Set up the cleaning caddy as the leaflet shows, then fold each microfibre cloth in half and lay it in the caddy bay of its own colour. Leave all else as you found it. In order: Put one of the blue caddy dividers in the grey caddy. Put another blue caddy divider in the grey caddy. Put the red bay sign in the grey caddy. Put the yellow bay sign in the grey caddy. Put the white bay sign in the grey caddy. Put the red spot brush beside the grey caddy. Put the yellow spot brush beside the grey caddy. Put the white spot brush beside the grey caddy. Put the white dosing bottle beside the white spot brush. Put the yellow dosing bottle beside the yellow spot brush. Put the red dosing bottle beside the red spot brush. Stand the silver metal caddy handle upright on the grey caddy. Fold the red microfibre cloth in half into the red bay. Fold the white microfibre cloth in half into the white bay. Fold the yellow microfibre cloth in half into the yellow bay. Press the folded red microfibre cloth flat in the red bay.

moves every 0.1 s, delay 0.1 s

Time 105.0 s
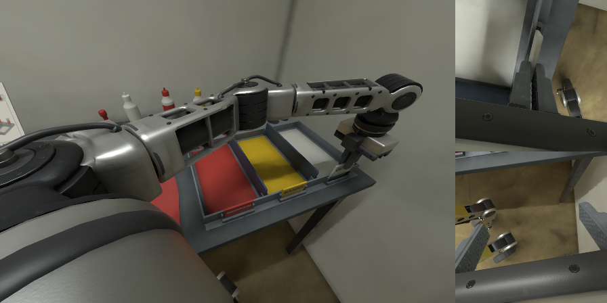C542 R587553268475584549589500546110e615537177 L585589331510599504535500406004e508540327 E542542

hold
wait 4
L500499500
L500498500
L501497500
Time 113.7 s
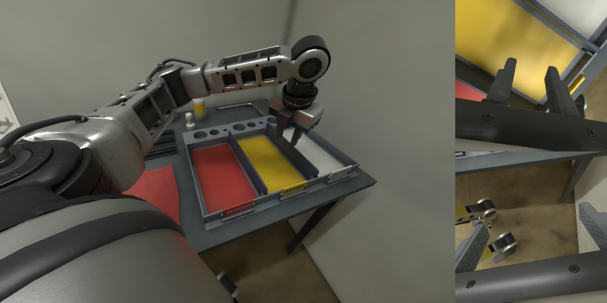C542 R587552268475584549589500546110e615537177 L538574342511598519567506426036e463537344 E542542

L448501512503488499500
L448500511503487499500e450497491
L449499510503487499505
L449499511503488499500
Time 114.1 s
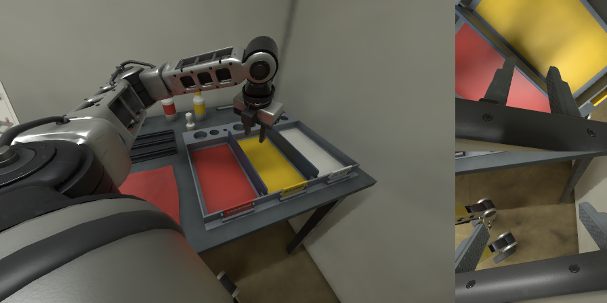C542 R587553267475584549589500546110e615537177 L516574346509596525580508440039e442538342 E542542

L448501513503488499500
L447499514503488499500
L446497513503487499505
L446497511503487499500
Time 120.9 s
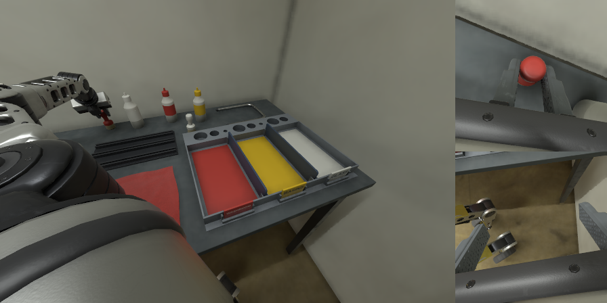C542 R587553268475584549589500546110e615537177 L358591408470580551586500551027e398538312 E542542

L500500500500500500490
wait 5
L500491499
L501480497e496502494
L505471493
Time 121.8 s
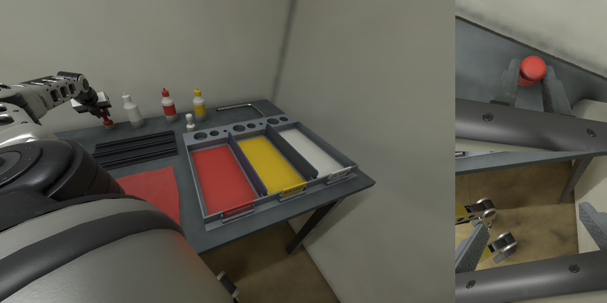C542 R587553267475584549589500546110e615537176 L358590408470580551586500551026e398538311 E542542

L509467488500501500500
L517472481500503500500
L525482476500505500500
L529489472500506500500
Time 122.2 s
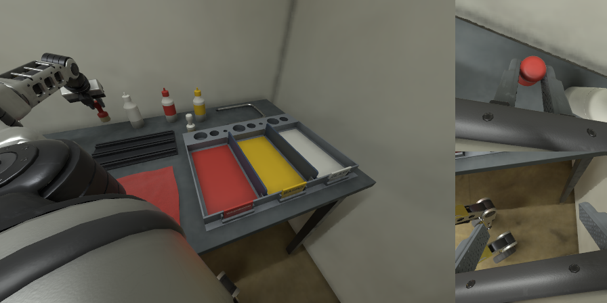C542 R587553268475584549589500546110e615537177 L363577402471580552587500549026e393538303 E542542

L531491470499507500500
L532493470499507499500
L534494473500507499500
L537495478500507499500e495504479
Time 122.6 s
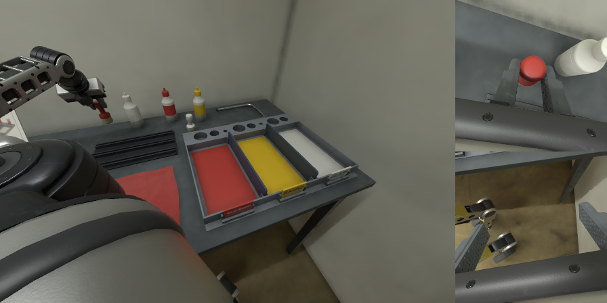C542 R587553268475584549589500546110e615537177 L376572390476580554591500541026e387538289 E542542

L540496485499507499500e498504489
L543499493499507499500
L545501500499507500500
L545502503500506500500
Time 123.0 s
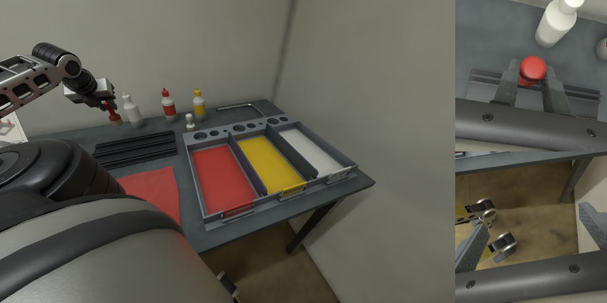C542 R587553268475584549589500546110e615537177 L392570384481580556595500531026e386539283 E542542

L545501504500506499500
L544502503500506499500
L545502502500507500500
L546500501500507500500e506501519
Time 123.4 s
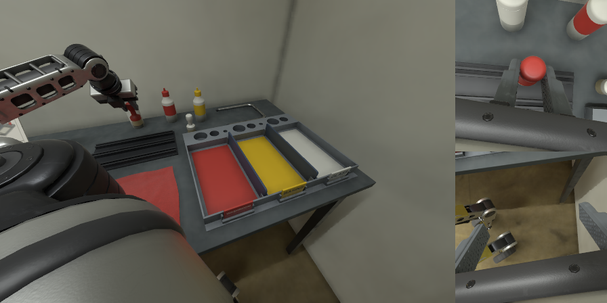C542 R587554268475584549589500546110e615537177 L411571385487580558597500523026e387538289 E542542

L546499500500506500500e507502521
L546499500500506500500
L545500500500506500500
L546501500499506499500
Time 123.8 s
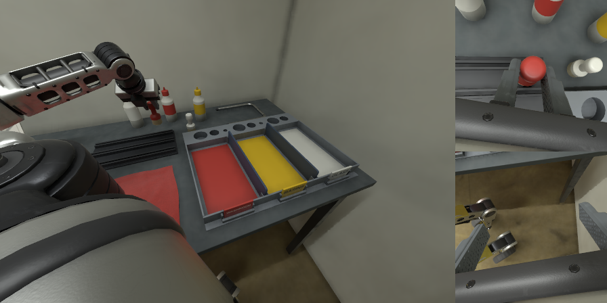C542 R587553267475584549589500546110e615537177 L428570385491580559599500515026e390537298 E542542

L547501501500506499500
L547499501500506500500
L546498501500507500500
L546499501500507500500
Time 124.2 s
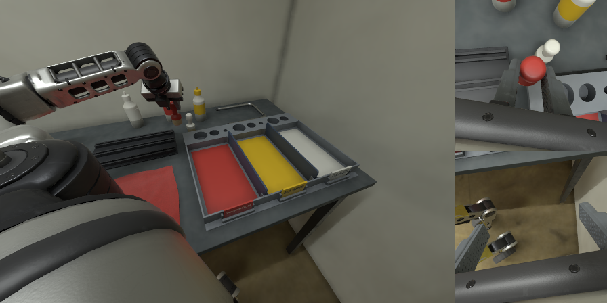C542 R587553268475584549589500546110e615537177 L451570386497581559600500505026e396536309 E542542

L547502500500506500500
L547501500500506500500
L544501501500506500500
L537510502500505499500
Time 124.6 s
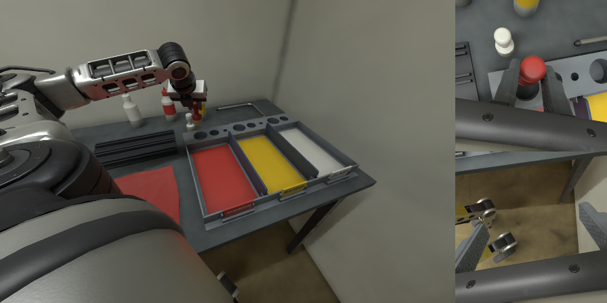C542 R587553267475584549589500546110e615537177 L471570386503581559600500495026e406536321 E542542

L528520502500503499500
L517521502
L507517501
L502509500
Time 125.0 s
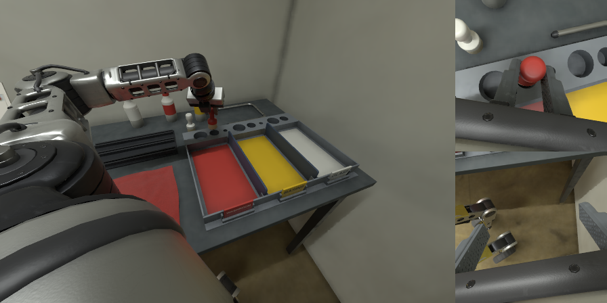C542 R587553267475584549589500546110e615537177 L483577387506581559600499491026e413537328 E542542

hold
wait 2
L500500500
L500501500
L501502500
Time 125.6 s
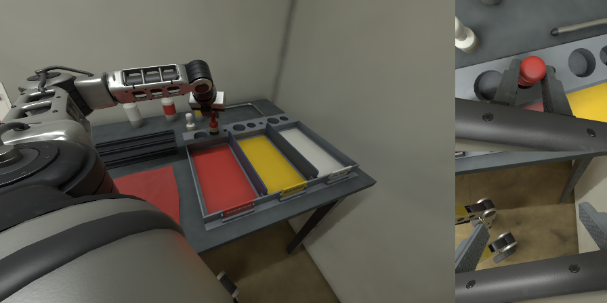C542 R587553268475584549589500546110e615537177 L484579387506581559600499490026e413537328 E542542

L501503499
L500504499
L500505499
L499506500
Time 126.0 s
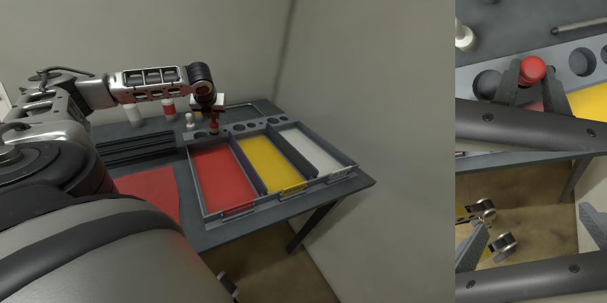C542 R587553267475584549589500546110e615537177 L484580387506581559600499490026e413537329 E542542

L499506500500500501500
L499505500
L500499501500500500500
hold
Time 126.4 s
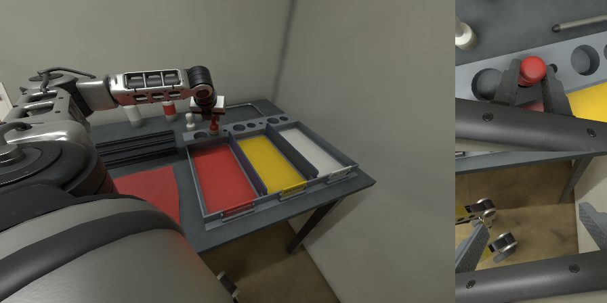C542 R587553268475584549589500546110e615537177 L484582387506581559600499490026e413538329 E542542

hold
hold
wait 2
L499499500
L499498499
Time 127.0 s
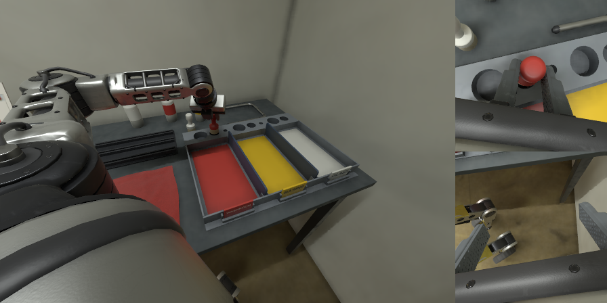C542 R587553268475584549589500546110e615537177 L484582387507581559600499490026e413537329 E542542

L499498499
L499498499
hold
hold
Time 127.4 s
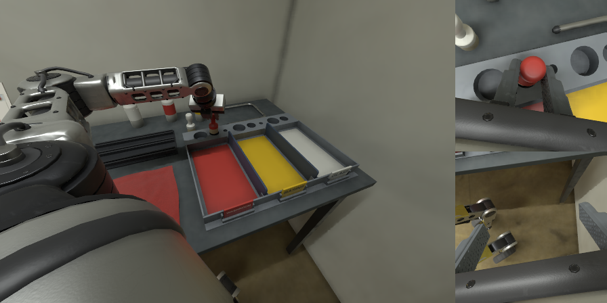C542 R587553268475584549589500546110e615537177 L484581387506581559600499490026e413537328 E542542

hold
L501501500
L501503500
L500505500
L500505500
L500505500
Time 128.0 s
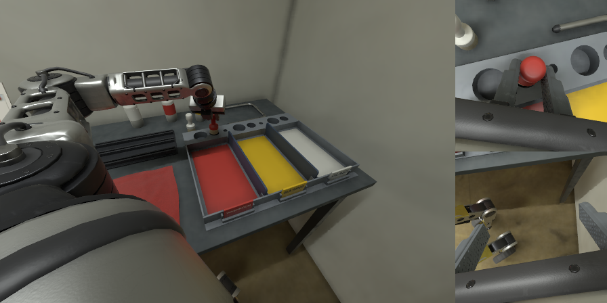C542 R587553268475584549589500546110e615537177 L484582386507581559600499490026e413537328 E542542

L500506501
L500505502
L499505502
L499505501501500501500
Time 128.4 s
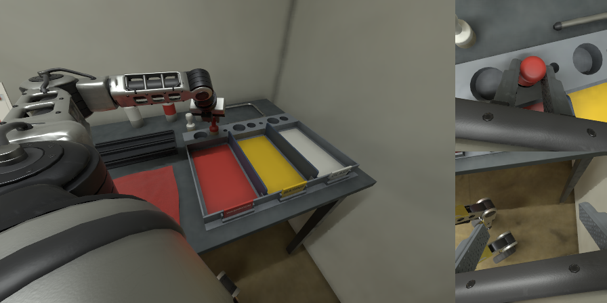C542 R587553268475584549589500546110e615537177 L484584386507581558600499490026e413538328 E542542

L499505501
L499505501
L499505502
L499504502
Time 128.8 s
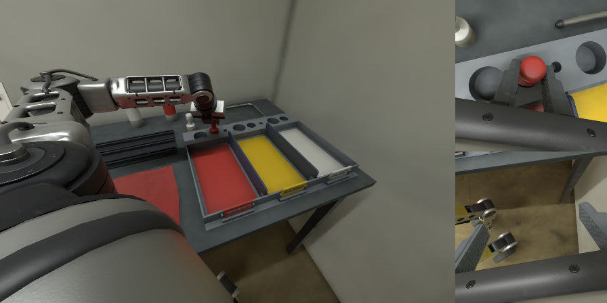C542 R587553268475584549589500546110e615537177 L484586386506581558599499490026e413538329 E542542

L499504501
L499505501
L500500501500500500500
hold
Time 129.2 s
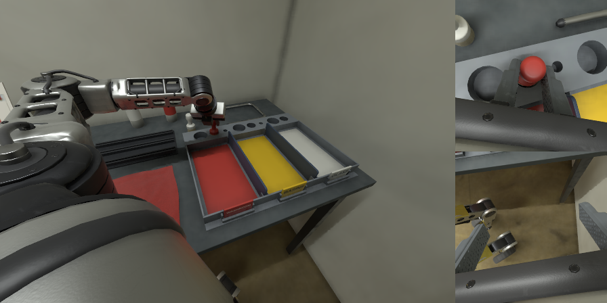C542 R587553268475584549589500546110e615537177 L484588386506581559599499490026e413538329 E542542

hold
hold
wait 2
L499500501501500500500
hold
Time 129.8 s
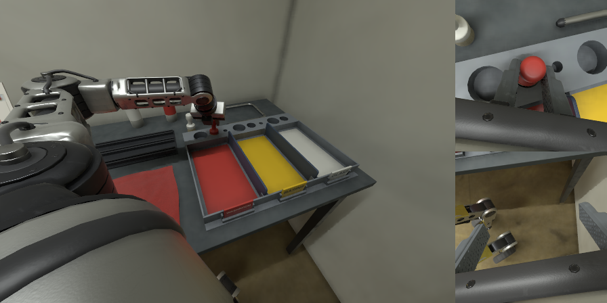C542 R587553268475584549589500546110e615537177 L484587386506581558599499490026e413538328 E542542

L500500500
hold
hold
L500502499
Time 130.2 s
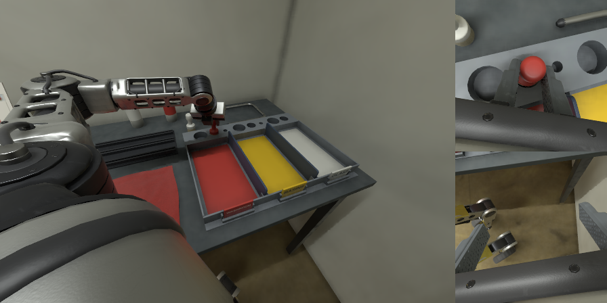C542 R587553268475584549589500546110e615537177 L484587386507581558599499490026e413538328 E542542

L500503499
L500505500
L500506500
L500504499
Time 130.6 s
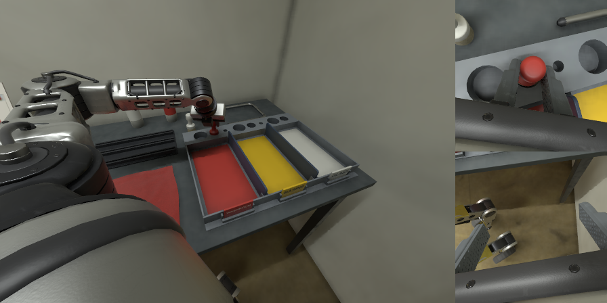C542 R587553267475584549589500546110e615537177 L484589386506581559599499490026e413538328 E542542

L500503499
L499505499
L499506499
L500500500
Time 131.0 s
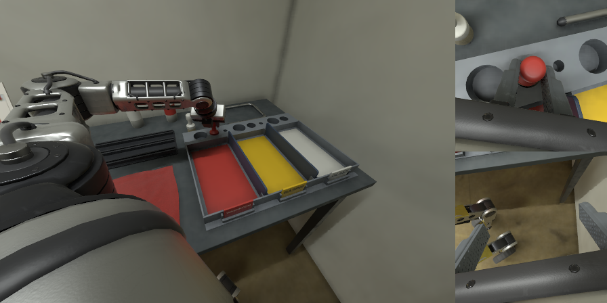C542 R587553268475584549589500546110e615537177 L484589386507580560599499490026e413539328 E542542

hold
hold
hold
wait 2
L500501499500500500523
